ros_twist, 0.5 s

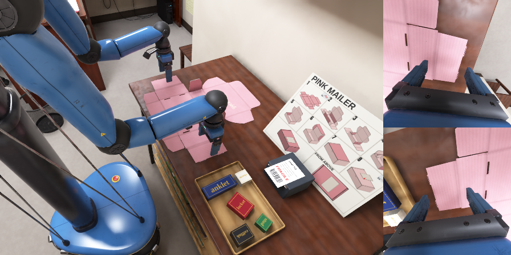R 481 -196 53, 0 5 -100, 2 100 5, 90. L 490 271 55, 0 -5 -100, 2 100 -5, 90. Base. Camera 171 -642 764, 30 58 -76, 90 -44 3

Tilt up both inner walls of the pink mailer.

right_twist: {linear: {x: 0.006, y: 0.013, z: -0.073}, angular: {x: 0.00, y: 0.01, z: 0.00}}
right_gripper: {position: 0.090}
left_twist: {linear: {x: 0.005, y: -0.014, z: -0.077}, angular: {x: 0.00, y: 0.00, z: 0.00}}
left_gripper: {position: 0.090}
cmd_vel: {linear: {x: 0.000, y: 0.000}, angular: {z: 0.000}}
